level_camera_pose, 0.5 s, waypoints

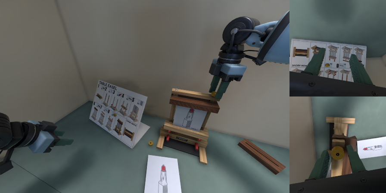R 285 201 362, 0 100 0, -8 0 -100, 39. L -326 359 272, 16 82 55, -84 -18 51, 53. Base. Camera 544, 0 52 86, 100 0 0
R571550340500600500492500400039 L419590318516582555416482551053 B500500500

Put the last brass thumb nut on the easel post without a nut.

R571546340500600500491500400042 L425593318519584551414489550054
